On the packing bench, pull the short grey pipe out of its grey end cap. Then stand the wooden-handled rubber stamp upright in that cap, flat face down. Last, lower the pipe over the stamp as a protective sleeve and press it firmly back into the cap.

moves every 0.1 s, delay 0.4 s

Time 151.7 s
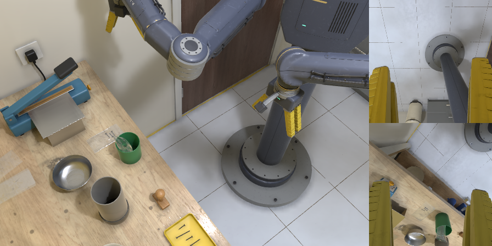C556 R453723493500600500595500469110e502683425 L571735410500600500434500575110e647648380

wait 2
R497499500500499501500
R493497500501499503500
R489495499502498506500
R485493497503497508500
R480490496504496510500
R476487495504494512500
R473484492505492514500
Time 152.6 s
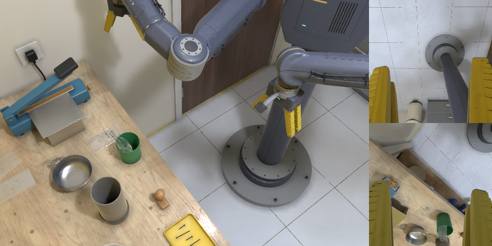C556 R450722493496600501596504471110e502685425 L571735410500600500434500575110e647648380

R471481487505491515500e502527501
R470479482506489517500
R469476477507487518500
R469474468508484519500e505535504
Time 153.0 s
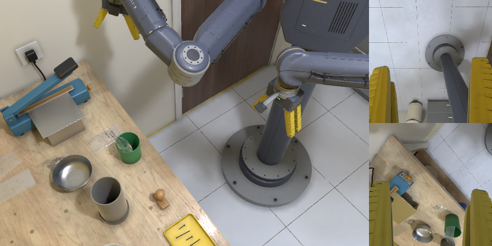C556 R441716491479598507596522480110e503691425 L571735410500600500434500575110e647648380

R471474459508482519500e505539506
R476476450509479519500e506541508
R482479440509476518500e508542509
R488484429510473517500e509544512
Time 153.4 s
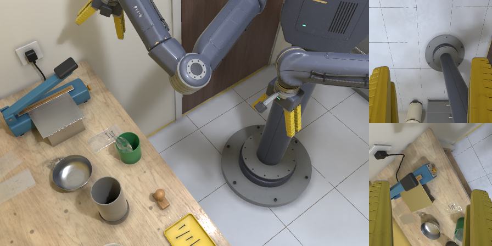C556 R428706481455589510589545501110e505704426 L571735410500600500433500575110e647648380

R496491420511470516500e510546514
R507500413512468515500e511547517
R519510408512466513500e510547521
R528518408513466511500e507545524
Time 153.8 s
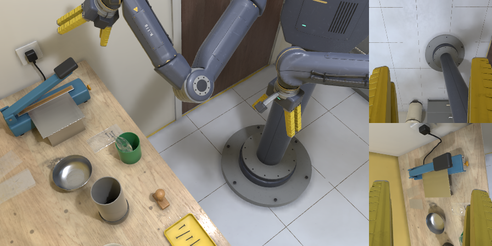C556 R419697457432573503569563536110e508721429 L571735410500600500433500575110e647648380

R533520416513469511500e503540527
R533518430512473512500e496533528
R530510444510479513500e488525529
R523500457508484515500e480516530
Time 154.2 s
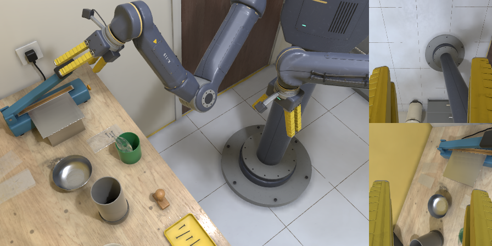C556 R426700419423562482532561572110e512739437 L571735410500600500433500575110e647648380

R517490467506488518500e474509530
R513484474504491520500e470503530
R513482477503493521500e467498531
R514486479502492521500e467496532
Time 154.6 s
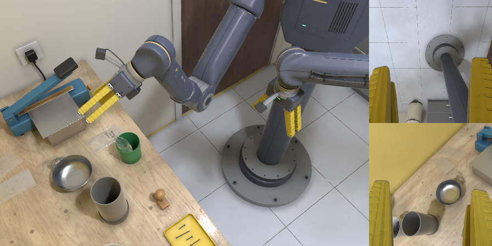C556 R438704394420551469498550587110e508749448 L571735410500600500434500575110e647648380

R515492479502491519500e468494532
R516500480502490518500e469492532
R517508481503489516500e471491532
R518516483504489514500e473491532
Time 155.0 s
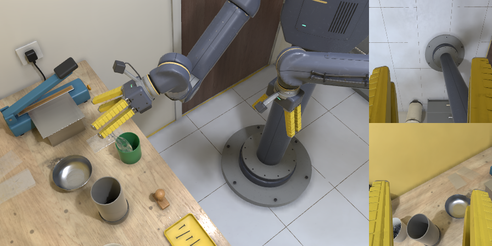C556 R443699384412529462475540588110e496749460 L571735410500600500433500575110e647648380

R517522485505489511500e475489530
R516528488506488509500e476489530
R514532492506489508500e478489530
R512535496506489506500e480488528
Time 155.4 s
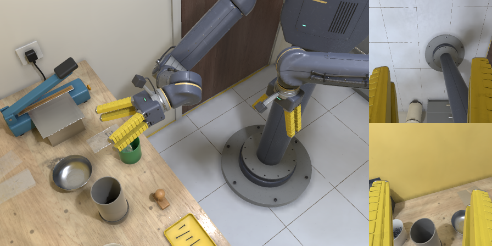C556 R450701377413512453458529586110e487747469 L571735410500600500433500575110e647648380

R510536499506490504500e482488526
R509536502506491503500e484488524
R507535503506492502500e487489521
R505533505506493501500e489490518
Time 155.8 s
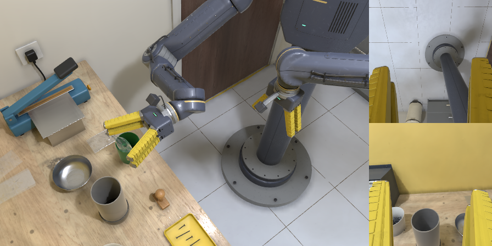C556 R457715372420506440441514580110e476742484 L571735410500600500434500575110e647648380

R504529506506494500500e490491516
R503525506505495500500e492492513
R502521506504496500500e494493511
R501517505503498499500e495495508
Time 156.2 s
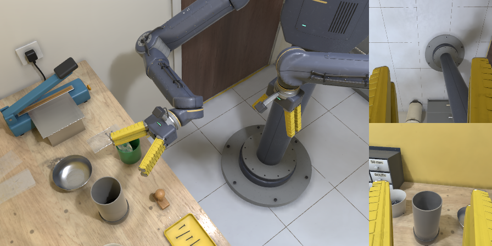C556 R460730373427509432432505573110e471738492 L571735410500600500433500575110e647648380

R501511504502498499500e497496505
Re498498503
R500502501
R500501500
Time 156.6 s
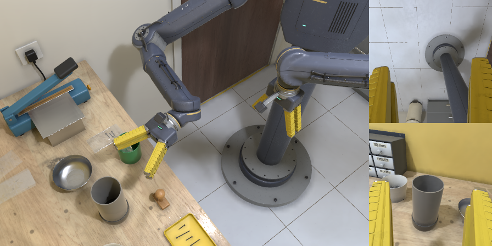C556 R461739376431513429428501570110e469735497 L571735410500600500433500575110e647648380

hold
hold
R499501498
R498503496500500501500
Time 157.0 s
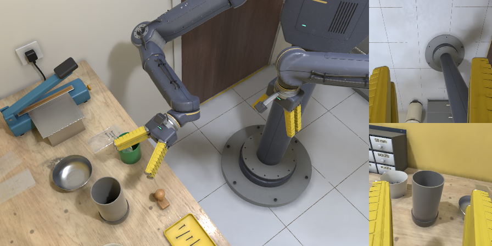C556 R461741376432514428428501569110e468734498 L571735410500600500433500575110e647648380

R496506494
R494509493499500501500
R492511491
R491511489499500501500
R489511487498500502500
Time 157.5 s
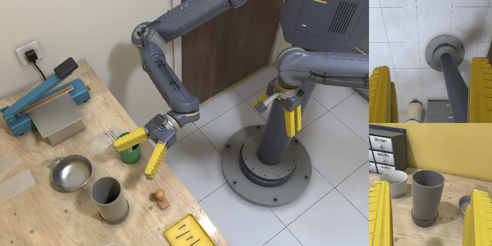C556 R460742375432513428428500569110e469735497 L571735410500600500433500575110e647648380

R489512485498500502500
R488512485498500502500
R486511485498500502500
R485512486498500502500e505504490
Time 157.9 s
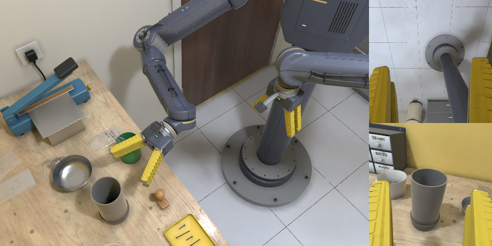C556 R457746371431511428428500569110e471738495 L571735410500600500433500575110e647648380

R485512486498500502500
R487509487498500502500
R488506488498500502500
R490503489498500502500
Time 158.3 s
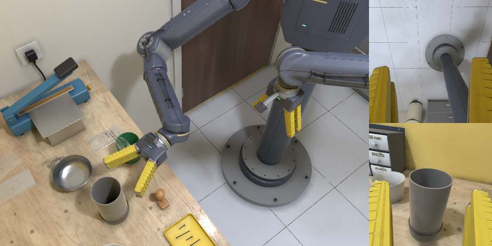C556 R451751364431507428428500569110e474741490 L571735410500600500433500575110e647648380

R492502490498500501500
R493501493
R495501494499499501500
R496500497
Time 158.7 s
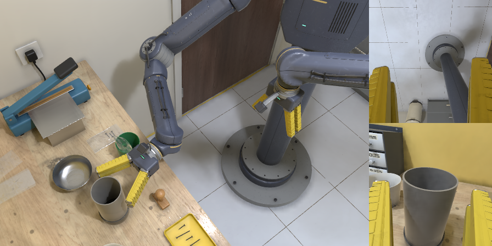C556 R446755359431503428428500569110e477743486 L571735410500600500433500575110e647648380

R498500498
hold
hold
hold
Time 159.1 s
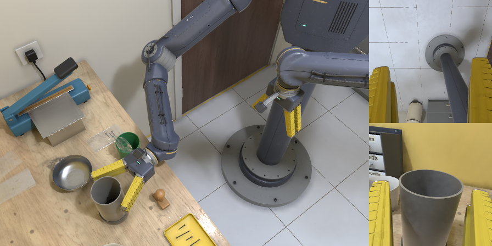C556 R443755356431500427427500569110e478744484 L571735410500600500434500575110e647648380

R500500501500501500460
R500500500500501500460
R500500500500500500460
hold
hold
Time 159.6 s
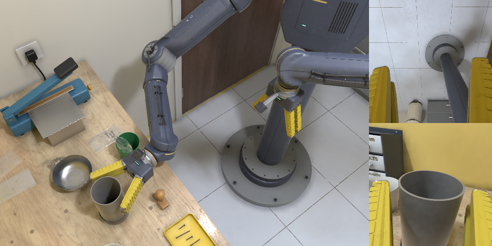C556 R443755356431500428428500569110e478744484 L571735410500600500433500575110e647648380

R500500500500500500460
R500500500500500500460
R500500500500500500490
R500500500500500500490
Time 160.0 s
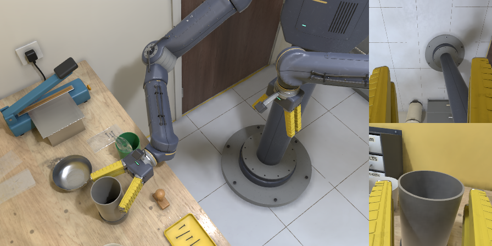C556 R443755356431500428428500569095e478744484 L571735410500600500433500575110e647648380

R500500500500500500490
hold
hold
hold
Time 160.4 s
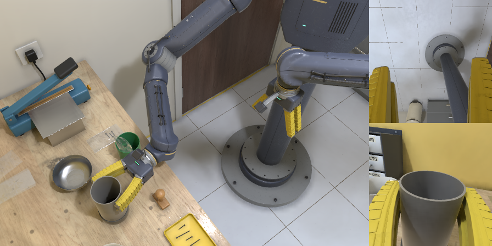C556 R443755356431500428428500569085e478744484 L571735410500600500433500575110e647648380

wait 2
R499498500
R499496500
R499492500
R500490500
R501489500
R501489499
R501489499
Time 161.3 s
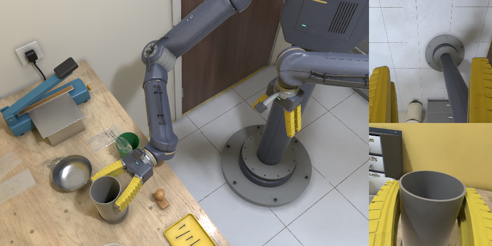C556 R442754356431500428428500569085e478743484 L571735410500600500433500575110e647648380

R500490500e496494500
R500492501e496494500
R500494500
R501496500
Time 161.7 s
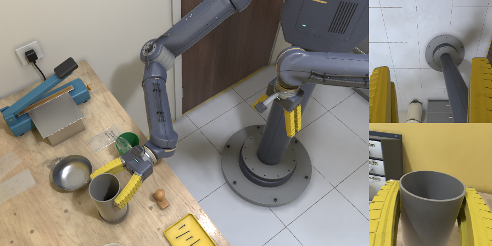C556 R443750356431500428428500569085e476742484 L571735410500600500434500575110e647648380

hold
hold
hold
R499499500
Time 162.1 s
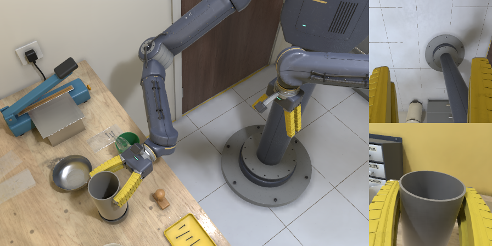C556 R443746356431500428428500569085e475740484 L571735410500600500433500575110e647648380

hold
R499497499
R499496497500501500500
R496495495
R494496493500501500500
R490495489500501500500
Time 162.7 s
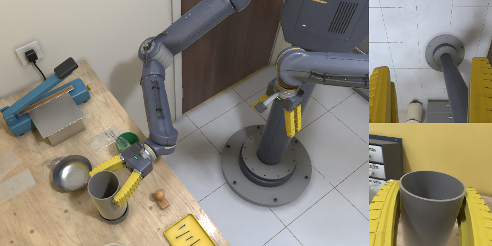C556 R442746356431500428428500569085e475740484 L571735410500600500433500575110e647648380

R487495486500502500500
R483495483
R481496481500502500500
R480497480500502500500
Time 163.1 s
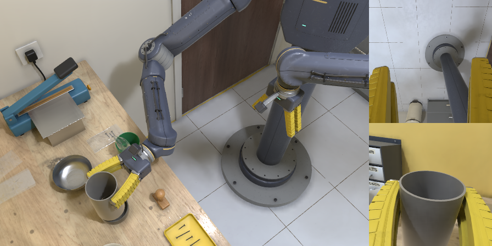C556 R440744353430500429429500570085e476739481 L571735410500600500433500575110e647648380

R481498480500502500500e508492476
R482501482500502500500
R483503484500502500500
R486506487500502500500
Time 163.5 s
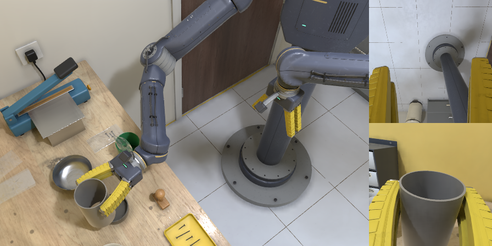C556 R433742346428500431431500572085e479737472 L571735410500600500434500575110e647648380

R489507489500502500500
R491510493500502500500
R494512495500502499500
R496513497500502499500
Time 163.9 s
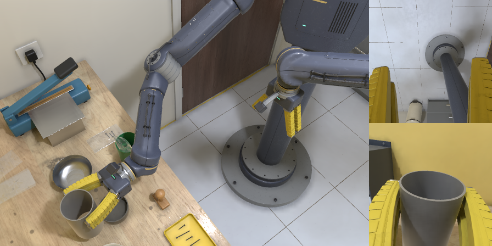C556 R426743339426500433433500574085e482735464 L571735410500600500434500575110e647648380

R499514497500502500500
R499514499
R499513500500502500500
R498511501
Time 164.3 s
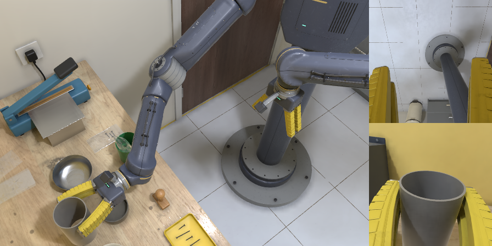C556 R422747336424500435435500576085e488735457 L571735410500600500433500575110e647648380

R499509500
R500507500500501500500
R500505500
R500503499500501500500
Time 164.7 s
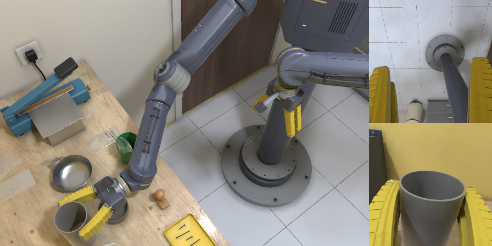C556 R421753335423500437437500577085e491737454 L571735410500600500433500575110e647648380

hold
hold
hold
R500501500500500500523
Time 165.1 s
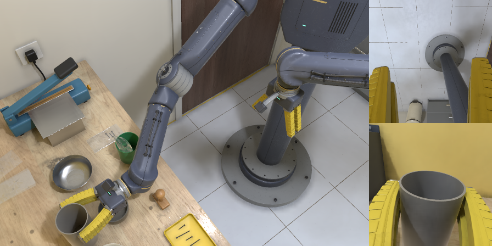C556 R421756335422500438438500578085e492737453 L571735410500600500433500575110e647648380

hold
hold
hold
hold
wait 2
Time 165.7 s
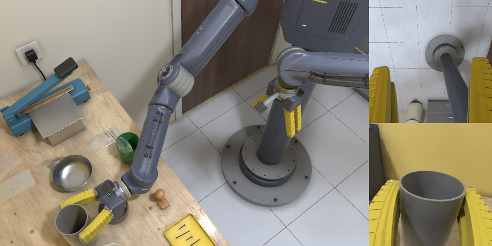C556 R421756335422500438438500578087e493737452 L571735410500600500433500575110e647648380

hold
hold
hold
R502500501
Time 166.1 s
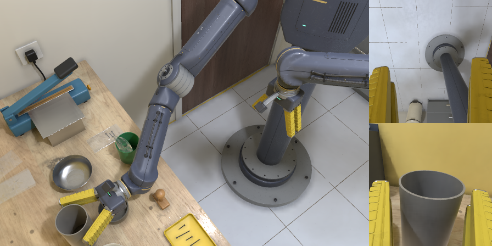C556 R421756335422500438438500578110e493737452 L571735410500600500433500575110e647648380

R503500502501500499500
R505500505
R508498508501500498500e490502514
R513499510502500497500
R517499511503500496500
R520499512503501496500
R522498513504501496500
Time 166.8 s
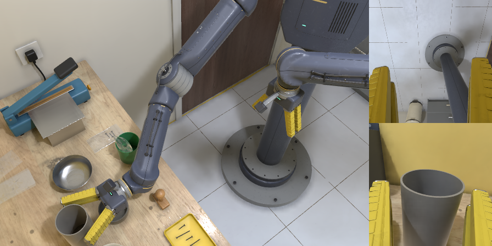C556 R423756336422501438438500578110e491739456 L571735410500600500433500575110e647648380

R527499514504500495500
R531498515504500494489
R533499516505501494500e491500514
R534499517505501494478
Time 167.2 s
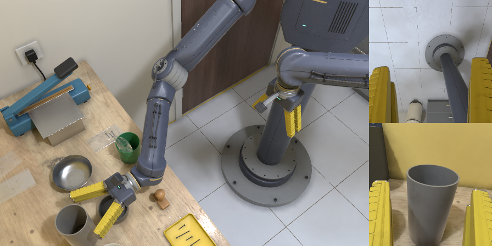C556 R430756341421508439439500579110e486741463 L571735410500600500433500575110e647648380

R535499518505501494500
R538499517505501493467
R538498516505501493500e497498503
R538499515506501493474
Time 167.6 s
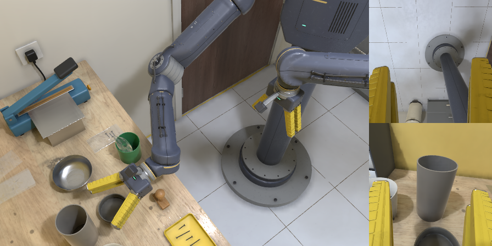C556 R444755348422519440439500579110e483742470 L571735410500600500433500575110e647648380

R536500514506501493500
R534502513505501493500
R530503513505501494500
R526505512505501494500e500498496
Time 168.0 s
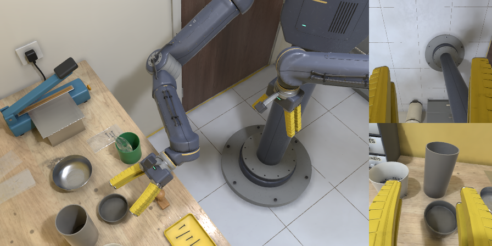C556 R459755355424530442439500580074e482742472 L571735410500600500433500575110e647648380

R522506510504501494500
R519507509504501495500
R516506508503501496500
R513505507503501496500
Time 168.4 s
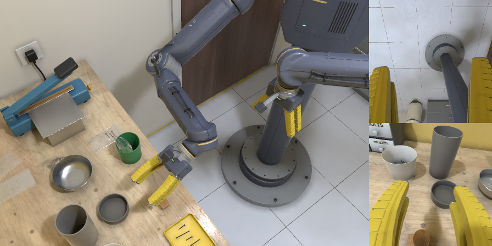C556 R473756361427541445440500580068e482742472 L571735410500600500433500575110e647648380

R509505506503500497500
R506504504502500497500
R504504503
R502502502501501499500
